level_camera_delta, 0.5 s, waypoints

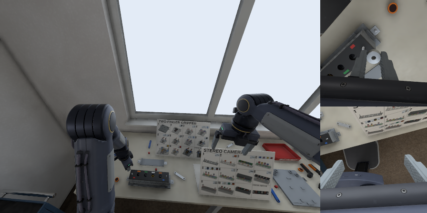R 292 402 280, 0 100 0, 97 0 -24, 110. L -205 690 351, 0 100 0, -63 0 78, 23. Base. Camera 830, 0 55 83, 100 0 0

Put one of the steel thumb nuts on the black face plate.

R500500500500500500500 L522491488500476500477 B500500500
